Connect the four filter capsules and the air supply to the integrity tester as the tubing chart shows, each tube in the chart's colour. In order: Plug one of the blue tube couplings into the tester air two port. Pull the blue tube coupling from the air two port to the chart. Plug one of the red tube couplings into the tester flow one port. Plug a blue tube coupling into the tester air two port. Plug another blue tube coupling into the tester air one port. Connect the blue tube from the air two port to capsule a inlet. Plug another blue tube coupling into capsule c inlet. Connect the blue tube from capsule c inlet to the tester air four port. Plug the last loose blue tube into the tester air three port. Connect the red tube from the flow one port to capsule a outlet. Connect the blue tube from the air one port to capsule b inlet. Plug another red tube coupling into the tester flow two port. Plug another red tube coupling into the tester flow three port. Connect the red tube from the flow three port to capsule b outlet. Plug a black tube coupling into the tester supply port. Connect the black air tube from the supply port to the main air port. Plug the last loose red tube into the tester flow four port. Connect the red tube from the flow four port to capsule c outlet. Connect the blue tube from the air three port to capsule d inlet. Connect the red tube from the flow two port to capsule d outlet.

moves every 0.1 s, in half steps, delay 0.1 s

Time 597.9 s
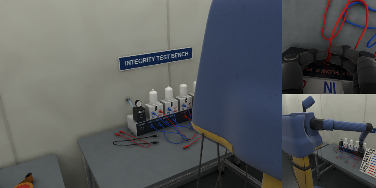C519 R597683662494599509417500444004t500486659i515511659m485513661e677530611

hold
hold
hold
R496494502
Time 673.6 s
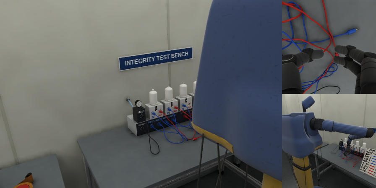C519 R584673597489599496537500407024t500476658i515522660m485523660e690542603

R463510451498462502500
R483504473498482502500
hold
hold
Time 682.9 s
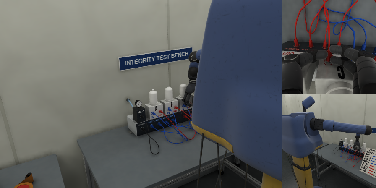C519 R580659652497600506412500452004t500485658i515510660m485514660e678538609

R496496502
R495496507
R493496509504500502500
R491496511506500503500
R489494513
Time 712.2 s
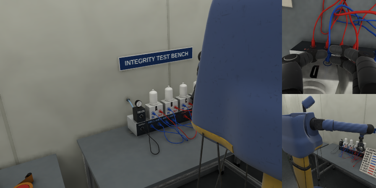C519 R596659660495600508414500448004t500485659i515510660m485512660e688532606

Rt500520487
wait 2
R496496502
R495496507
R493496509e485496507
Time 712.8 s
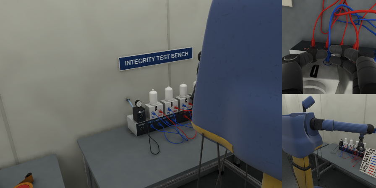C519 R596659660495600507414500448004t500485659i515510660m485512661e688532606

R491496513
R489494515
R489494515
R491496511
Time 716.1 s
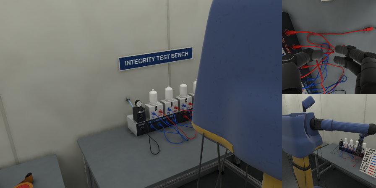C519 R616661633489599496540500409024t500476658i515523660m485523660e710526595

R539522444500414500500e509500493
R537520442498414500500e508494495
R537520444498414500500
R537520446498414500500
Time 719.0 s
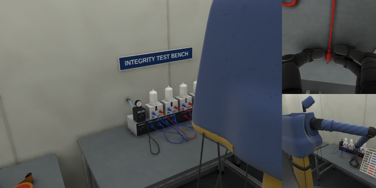C519 R640693600508599489581500558024t500476658i515522659m485523660e710534594

R498500498i500501502
hold
R498500498
Ri500502503
hold
Rt500504500i500497502m500496500
Rt500505500i500496501m500495500
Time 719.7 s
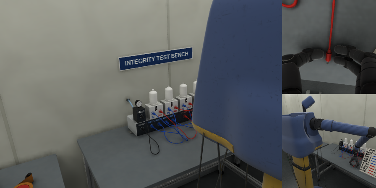C519 R639693600508599489581500558024t500476658i515522659m485523660e710534594

Ri500496501m500495500
Rt500503501i500496501m500495500
Rt500503500i500496501m500495500
Rt500503500i500496501m500495500
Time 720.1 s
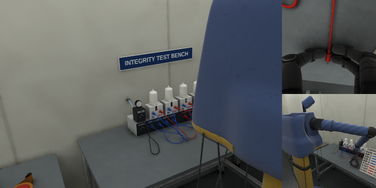C519 R639693601508599489581500558013t500481659i515516659m485517660e710534594

Rt500504500i500496501m500495500
Rt500499500i500496501m500500499
Ri500500501m500501499
Rt500507496i500496499m500493497
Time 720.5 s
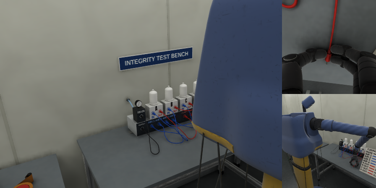C519 R639693600508599489581500558009t500482659i515512659m485514660e710534594

Rt500515491i500491495m500487494
Rt500520487i500486492m500483491
Rt500518488
Rt500518489i500487493m500484491
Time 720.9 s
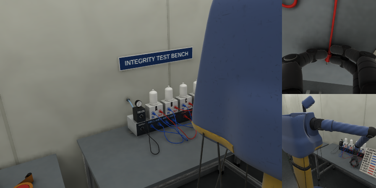C519 R639694600508599489581500558005t500485658i515511658m485513660e709534594

hold
Ri500487493
Rm500483491
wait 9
R498470498500504500500e508486497
R496440502500512500500e521472490
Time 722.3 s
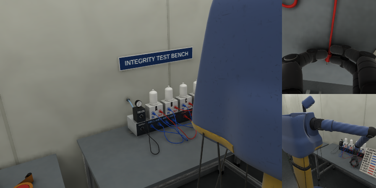C519 R639693600508599489581500558004t500485658i515511658m485513660e709534594

R489422513500538500500e531470483
R482422522500566500500e530476481
R475426529500582500500e525480484
R475432531500586500500e519484486
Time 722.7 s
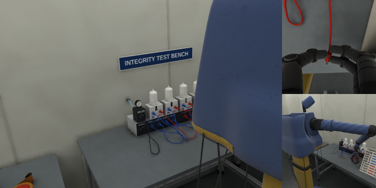C519 R636678604504599487596500528004t500485658i515511658m485512660e715528591

R473436531500586500500e519486486
R477438530500584500500e519484486
R475438531500586500500e519484486
R475440531500584500500
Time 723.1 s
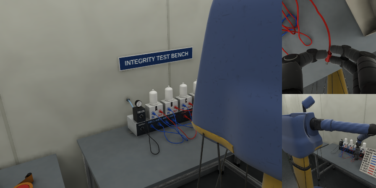C519 R631665611496599488594500467004t500485658i515511658m485512660e720524587

R475446533500584498500
R477454536500584498500
R478464542500586498500
R478472548500586500500
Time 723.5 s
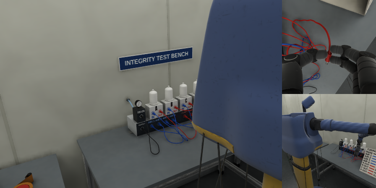C519 R626655619490599493558500419004t500485658i515511658m485512660e722522585

R479480552502586500500
R481488556502584498500e485498513
R483492558500584498500e476498520
R482494560500586498500
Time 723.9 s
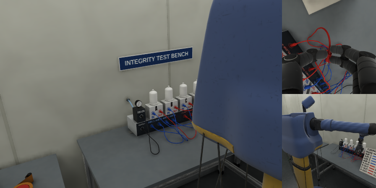C519 R622652631489599500500500400004t500485658i515511658m485512660e720522587

R483496558500586498500
R483496558502584498500
R483496558502580498500
R479498558500574500500
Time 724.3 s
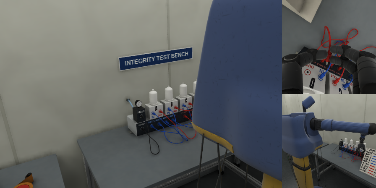C519 R619652644491599506442500419004t500485658i515511658m485512660e714523592

R477508558500556500500e451506533
R475518555502534498500e447510533
R474520549502516498500e450516529
R479518536502506500500t500519488i500486493e462512522
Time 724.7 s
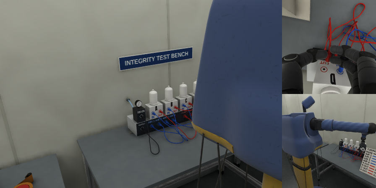C519 R614655657494600508417500444004t500485658i515511658m485512660e704525598

R488510519e477510512
hold
Rt500516490i500488494m500485492
Rt500514491i500490495m500487493
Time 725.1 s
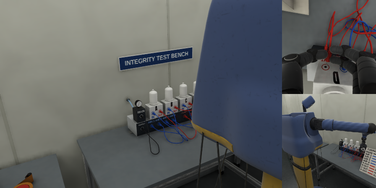C519 R612657661494599508416500445004t500485658i515511659m485513660e700527601

R498496498
R497498508500498500500t500514492
R494498517498496498500
R494500517
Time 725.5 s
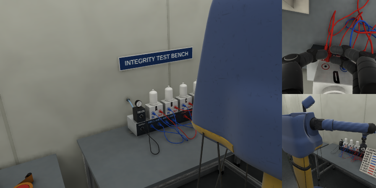C519 R611658662494599508417500444004t500485659i515511659m485513660e699527601

R495500511
R496500504
R496500502
R496500500
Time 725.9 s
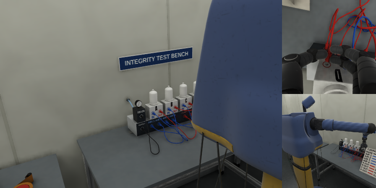C519 R610658665495600507417500444004t500485659i515511659m485513660e696527603

R496500502
R496498502
R496496502
R498496502t500516490i500488493m500485492
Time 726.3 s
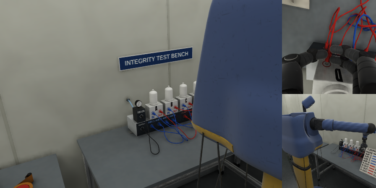C519 R610659666495600507417500444004t500485659i515511659m485513660e695528603

R498496502t500517488i500487492m500484491
R498496502t500519487i500485492m500482490
hold
hold
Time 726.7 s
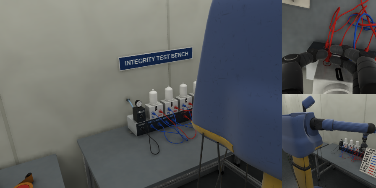C519 R610659666495600508417500444004t500485659i515511659m485513660e695528603

hold
R496496502
R494496505
R493496509
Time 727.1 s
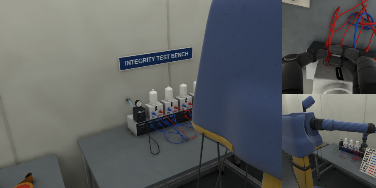C519 R609659667495600507417500444004t500485659i515511659m485512661e694528604

R491494511
R491494513
R491496513
R491496511
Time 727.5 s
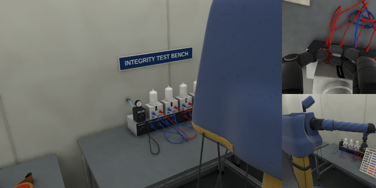C519 R609659668495600507417500444004t500485659i515511659m485513661e693528604

hold
hold
R498496500
R501494492
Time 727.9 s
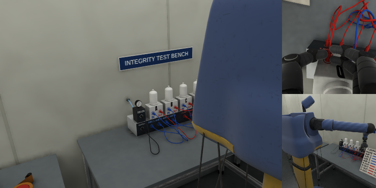C519 R609659668495600507417500444004t500485659i515511659m485513661e692528605

R503496490
Rt500518488i500487493m500483491
Rt500519487i500486492m500483490
Rt500520487m500482490
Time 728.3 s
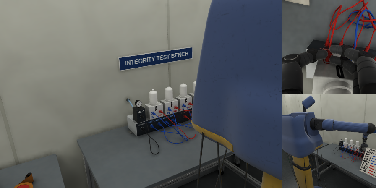C519 R609659668495600508417500444004t500485659i515511659m485512661e693528604

hold
Rt500514491i500491495m500488493
R501496494t500502497i500501499m500499497
Rt500494499i500509500m500507499
Rt500493499i500510500m500508499
Rt500493501i500509501m500508500
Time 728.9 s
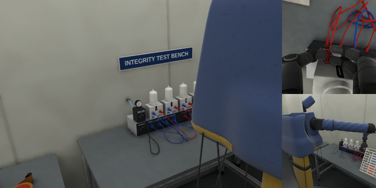C519 R609659668495600507417500444007t500484658i515513659m485514660e693528604

Rt500497501i500504501m500504501
Rm500501500
Rt500501500i500499500
R500492496t500498500i500502500m500502500
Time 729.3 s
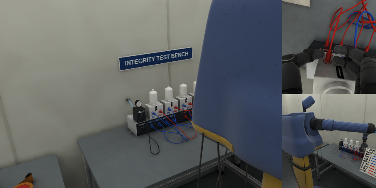C519 R609659668495600507417500444021t500478659i515521660m485521660e694528604

R501472490
R502452478i500502500
R495438448502500502500e529478487
R487440425e537474482
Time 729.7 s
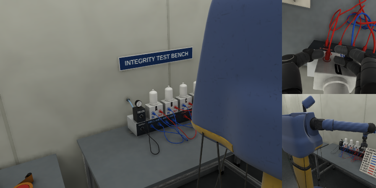C519 R609654666495600508417500444024t500476659i515523660m485523660e696526603

R489460443e519488490
hold
R498498498
hold
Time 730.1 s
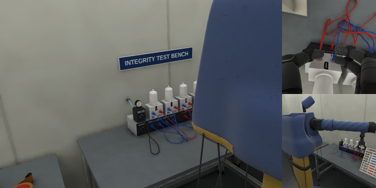C519 R607646656494599509418500443025t500476659i515523660m485523660e701523600

hold
hold
R501494494
R499494494
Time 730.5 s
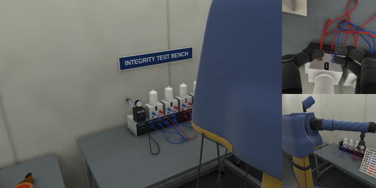C519 R607647656494599508417500444025t500476659i515523660m485523660e701523600

hold
hold
hold
R487482451502500502500t500492500i500508500m500508500
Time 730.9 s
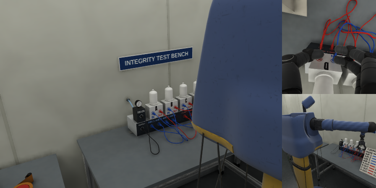C519 R607646656494599508417500444025t500476659i515523660m485523660e701523600

R475468404504500502500t500486503i500516506m500516506
R471464388t500483512i500522517m500521517
R473468402502500502500t500484516i500516515m500516515
R479478428
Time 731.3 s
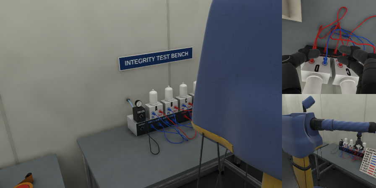C519 R604642641493599511417500444052t500463663i515537668m485537668e705522598

R485486451t500495505
R492492475500498500500t500498502
Rt500500499
hold
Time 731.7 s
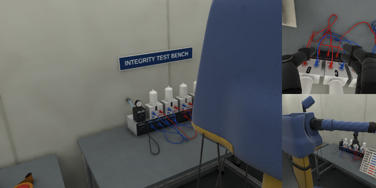C519 R600639631492599512418500443071t500453676i515546676m485546677e706522597

hold
hold
hold
hold
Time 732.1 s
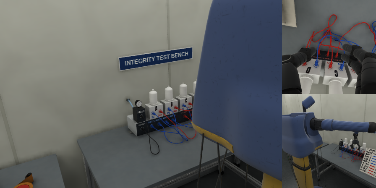C519 R601639630492599512418500443070t500453675i515545676m485546677e707522597

hold
hold
hold
hold
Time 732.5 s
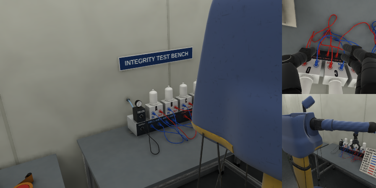C519 R600639631492599512418500443070t500453675i515545676m485546677e707522597

done
